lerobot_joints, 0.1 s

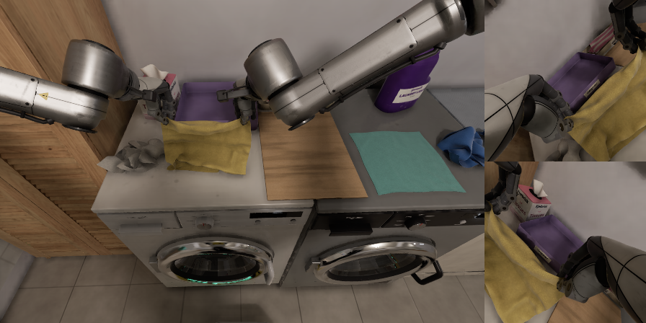R joints 111 44 -115 122 46 -52 110, 620 -3 160, 6 2 -100, 97 24 7, 0, tips 18 47 132, 25 61 135, 6 59 134, -11 56 132. L joints 107 72 -122 128 38 -40 93, 620 202 160, 6 -2 -100, -97 25 -7, 0, tips 18 -46 132, 24 -62 134, 6 -61 134, -12 -59 131. Torso joints 705. Base. Head 0 49. Camera 134 1 551, 66 0 -76, 0 -100 0
{"right_j1.pos": 111.0, "right_j2.pos": 44.3, "right_j3.pos": -115.1, "right_j4.pos": 122.1, "right_j5.pos": 45.6, "right_j6.pos": -52.4, "right_j7.pos": 109.6, "right_grip.pos": 0, "right_thumb_x.pos": 18.1, "right_thumb_y.pos": 46.8, "right_thumb_z.pos": 132.5, "right_index_x.pos": 25.0, "right_index_y.pos": 60.6, "right_index_z.pos": 134.9, "right_middle_x.pos": 6.1, "right_middle_y.pos": 58.8, "right_middle_z.pos": 134.2, "right_ring_x.pos": -11.2, "right_ring_y.pos": 56.1, "right_ring_z.pos": 131.7, "left_j1.pos": 107.0, "left_j2.pos": 72.1, "left_j3.pos": -122.3, "left_j4.pos": 128.5, "left_j5.pos": 38.5, "left_j6.pos": -40.5, "left_j7.pos": 92.8, "left_grip.pos": 0, "left_thumb_x.pos": 18.1, "left_thumb_y.pos": -46.3, "left_thumb_z.pos": 131.7, "left_index_x.pos": 24.2, "left_index_y.pos": -61.5, "left_index_z.pos": 134.0, "left_middle_x.pos": 6.1, "left_middle_y.pos": -60.7, "left_middle_z.pos": 133.8, "left_ring_x.pos": -11.5, "left_ring_y.pos": -59.1, "left_ring_z.pos": 131.0, "t1.pos": 705.4, "forward.pos": 0.0, "left.pos": 0.0, "turn_left.pos": 0.0, "pan.pos": 0.0, "tilt.pos": 48.8}

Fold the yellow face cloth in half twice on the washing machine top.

{"right_j1.pos": 109.7, "right_j2.pos": 43.2, "right_j3.pos": -115.4, "right_j4.pos": 119.0, "right_j5.pos": 46.3, "right_j6.pos": -50.9, "right_j7.pos": 107.8, "right_grip.pos": 0, "right_thumb_x.pos": 19.1, "right_thumb_y.pos": 60.8, "right_thumb_z.pos": 126.5, "right_index_x.pos": 23.4, "right_index_y.pos": 51.1, "right_index_z.pos": 131.5, "right_middle_x.pos": 6.0, "right_middle_y.pos": 55.1, "right_middle_z.pos": 132.4, "right_ring_x.pos": -11.3, "right_ring_y.pos": 56.5, "right_ring_z.pos": 131.7, "left_j1.pos": 105.6, "left_j2.pos": 70.0, "left_j3.pos": -122.1, "left_j4.pos": 125.2, "left_j5.pos": 39.1, "left_j6.pos": -39.3, "left_j7.pos": 91.9, "left_grip.pos": 0, "left_thumb_x.pos": 18.0, "left_thumb_y.pos": -58.1, "left_thumb_z.pos": 126.8, "left_index_x.pos": 23.0, "left_index_y.pos": -54.2, "left_index_z.pos": 131.2, "left_middle_x.pos": 6.1, "left_middle_y.pos": -59.1, "left_middle_z.pos": 133.0, "left_ring_x.pos": -11.5, "left_ring_y.pos": -59.4, "left_ring_z.pos": 131.0, "t1.pos": 705.5, "forward.pos": 0.1, "left.pos": -0.1, "turn_left.pos": 0.0, "pan.pos": 0.0, "tilt.pos": 48.8}
